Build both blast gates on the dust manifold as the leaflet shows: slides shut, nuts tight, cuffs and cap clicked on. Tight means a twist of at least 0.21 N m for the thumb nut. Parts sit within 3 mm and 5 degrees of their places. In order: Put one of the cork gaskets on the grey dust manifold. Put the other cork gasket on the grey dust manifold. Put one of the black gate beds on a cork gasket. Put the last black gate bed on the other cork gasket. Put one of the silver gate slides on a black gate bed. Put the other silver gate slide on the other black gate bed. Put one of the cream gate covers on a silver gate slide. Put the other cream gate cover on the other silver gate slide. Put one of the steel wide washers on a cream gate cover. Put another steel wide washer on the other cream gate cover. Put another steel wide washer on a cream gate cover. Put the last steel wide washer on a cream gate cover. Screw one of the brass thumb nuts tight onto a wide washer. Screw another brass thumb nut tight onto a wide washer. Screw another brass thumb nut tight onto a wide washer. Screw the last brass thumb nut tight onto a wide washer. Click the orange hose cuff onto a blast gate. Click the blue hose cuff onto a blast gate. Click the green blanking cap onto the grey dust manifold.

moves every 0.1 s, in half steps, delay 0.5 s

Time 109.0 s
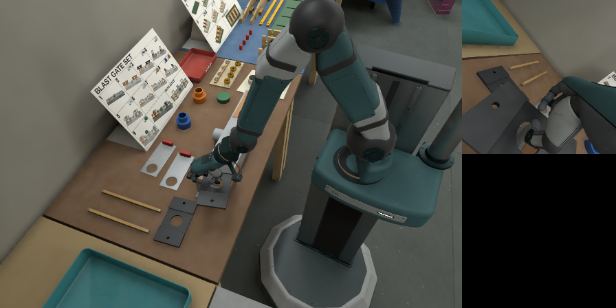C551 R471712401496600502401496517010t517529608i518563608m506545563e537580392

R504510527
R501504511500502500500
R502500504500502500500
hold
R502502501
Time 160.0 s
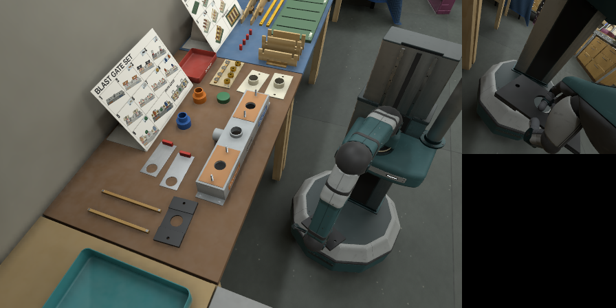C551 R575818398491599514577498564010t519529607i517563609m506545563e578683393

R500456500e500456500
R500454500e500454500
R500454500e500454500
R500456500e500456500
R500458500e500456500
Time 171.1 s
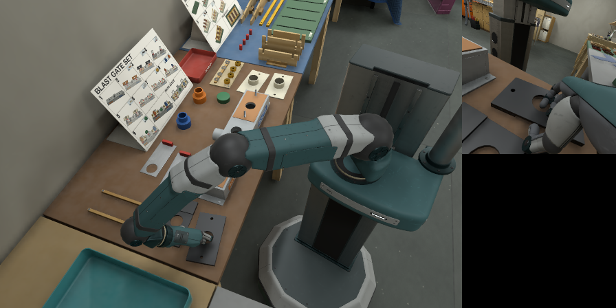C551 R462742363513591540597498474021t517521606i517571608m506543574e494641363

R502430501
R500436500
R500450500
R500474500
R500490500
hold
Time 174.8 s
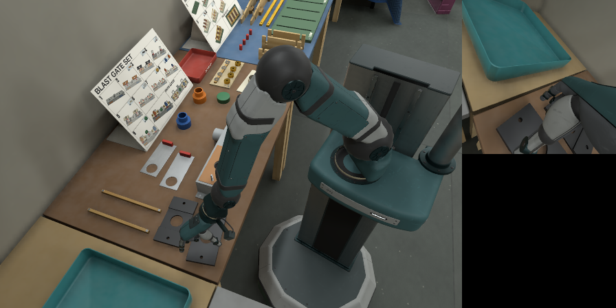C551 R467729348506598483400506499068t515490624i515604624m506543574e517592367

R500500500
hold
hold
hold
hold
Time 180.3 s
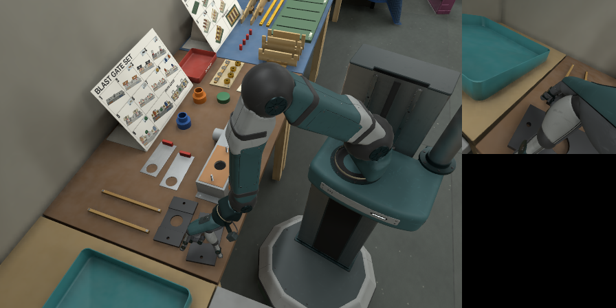C551 R466735347492593463402500521070t515488623i515603624m506543574e510601366

hold
hold
hold
hold
hold
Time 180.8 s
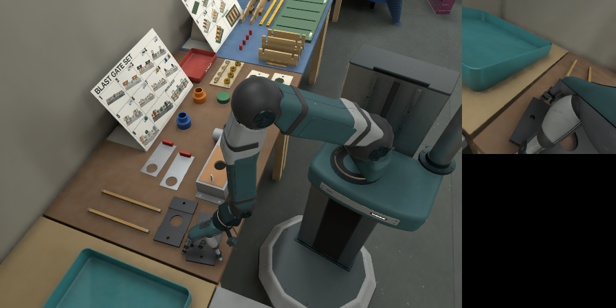C551 R466740347492593463402500521070t515488623i515603624m506543574e507605365

hold
R500502500
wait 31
R499500494499500502500
R497502487497500503500t500510501i500494501
Ri500494501
Rt500508501i500496500
Rt500504501i500504499
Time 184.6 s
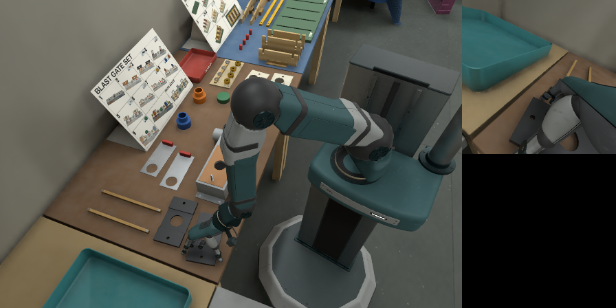C551 R466740347492593463402500521070t515488623i515603624m506543574e507605365

R500502500500500500500t500508502i500498501m500500499
Rt500514502i500492501m500500497
Rt500516502i500488502
Rm500500497
Rt500516502i500489502m500500497
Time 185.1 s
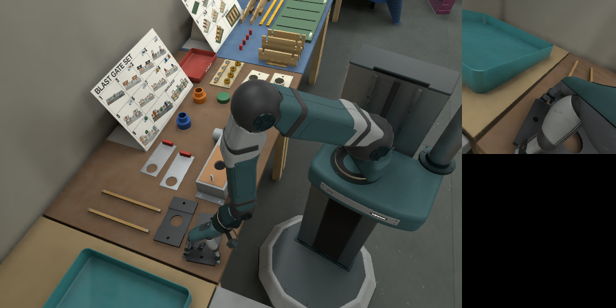C551 R466740345491592462402499521062t516493624i515597626m506543574e507606364

Rm500500497
Rt501516502m500500497
hold
Rm500500497
R499502502
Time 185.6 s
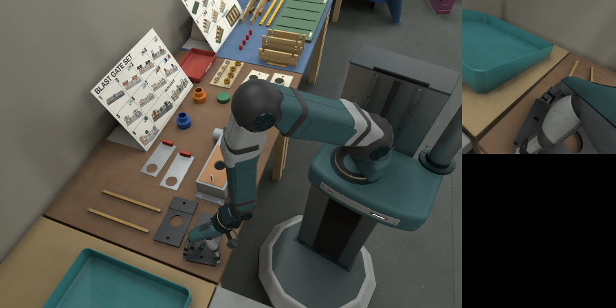C551 R466740345492592462402500521059t515495624i515596626m506543570e507606364

Rm500500497
hold
hold
R497490503m500501499
R497474503
R499458504
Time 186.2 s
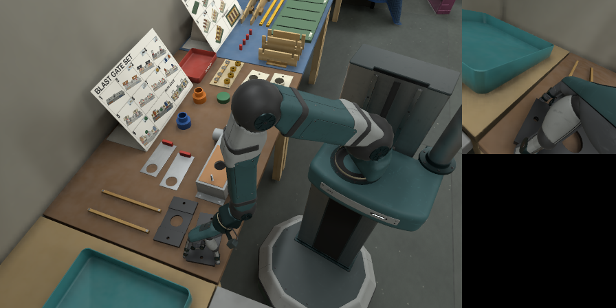C551 R466740345491592462402499521059t515496625i515597626m506543564e507606364

R502448504
R502444504
R502444507500502500500t500514501i501487502m500501499
R502444510
R502442510500502500500
R503444513500502500500
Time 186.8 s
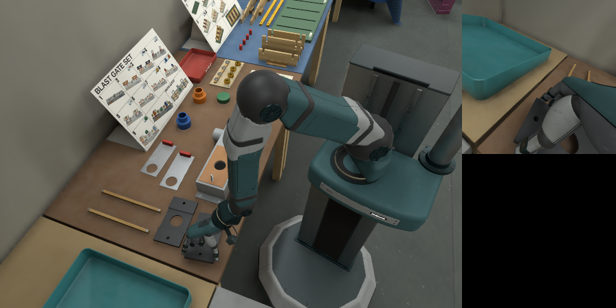C551 R466733345491592462402499521059t515497625i515597626m506544563e512599366

R503446515500504500500
R503448518500504500500
R500446518500504500500
R495446519500504500500
R490444518500506500500
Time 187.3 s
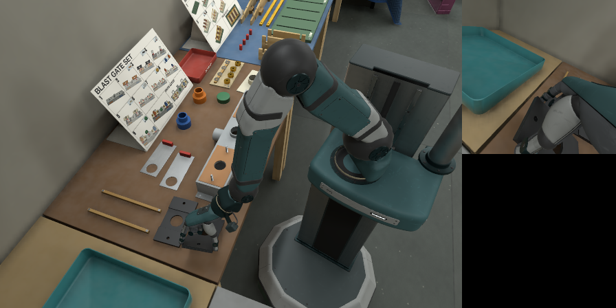C551 R467718348490592462403499523059t515497624i515597626m506545562e524586370

R486446517
R484450516501504498500t501510500
R487462513t500506499i500498499
R504512495500498500500t500497499i500510497m500498512
Rt499500499i499510497
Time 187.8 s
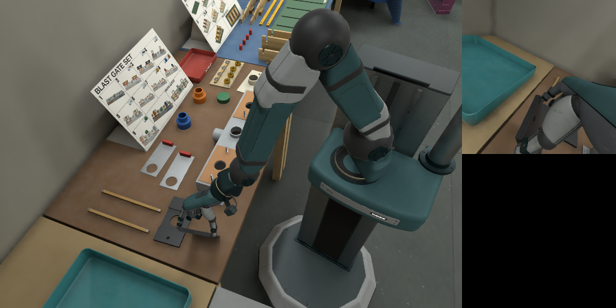C551 R466703352488592462404499527049t515503625i516590628m506545562e537577375

Rt499502499i499505498
Rt500504500i500497500
Rt500504500i500495500
Rt500504500i500495500
Ri500496500
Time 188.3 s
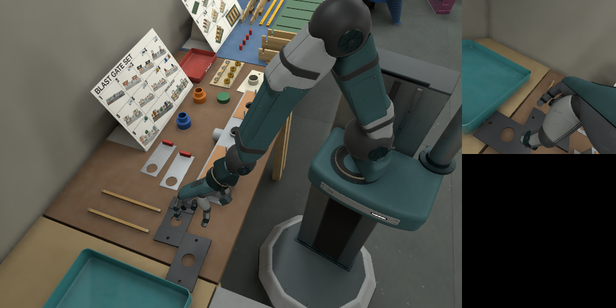C551 R465699354488592463404499528040t515511625i516589626m506543569e542574376

Ri500495500
Rt500502500i500495500
Rt500502500i500495500
Rt500498500i500495500
Ri500495500
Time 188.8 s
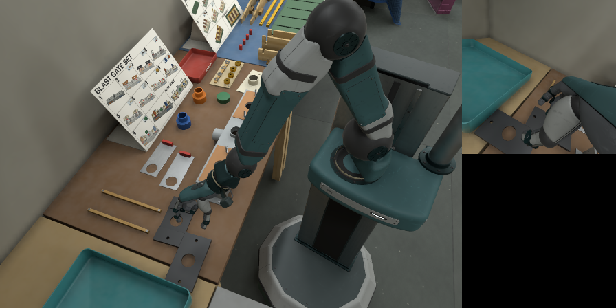C551 R465700353488592463404499528033t515517624i515586625m506543574e540575376

Ri500495500
Ri500495500
Ri500495500
Ri500495500
Ri500495500
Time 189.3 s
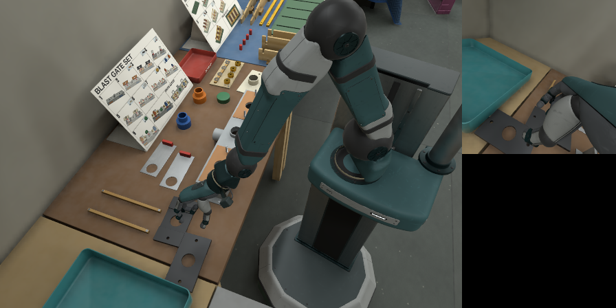C551 R465700353488592463404499528029t515517624i515578625m506543574e540575376

Ri500495500
Ri500495500
Ri500495500
Ri500495500
Ri500494500
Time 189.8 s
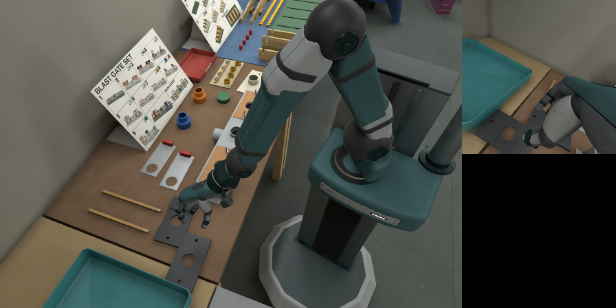C551 R465700353488592463404499528026t515516624i515571626m506543574e540575376

Ri500494500
Ri500494500
Ri501494500
Ri501494500
Ri501494500
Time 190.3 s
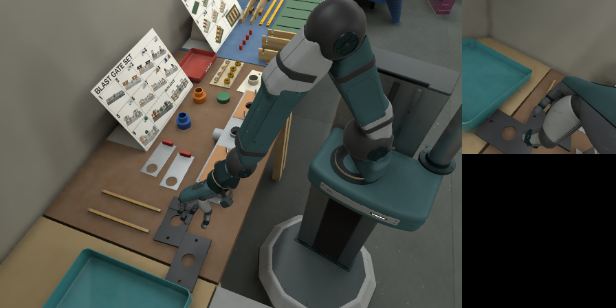C551 R465700353488592463404499528023t515516624i516564626m506543574e540575376

Rt500505500i500496499
Rt501511499i501492497m500500498
Rt500508500i500498500m500501500
Rt500506500m500500501
Rt500504500m500500501
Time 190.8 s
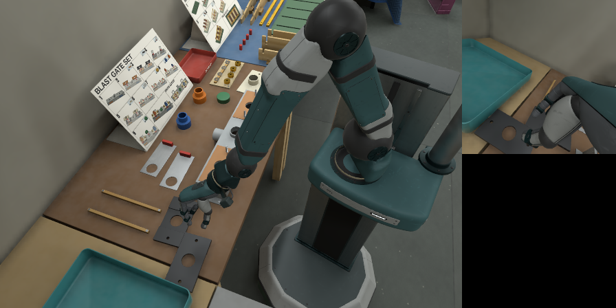C551 R465700353488592463404499528018t515516624i516554626m506543574e540575376

Rt500505500
Rt500506500
Rt500506500
Rt500505500
Rt500504500
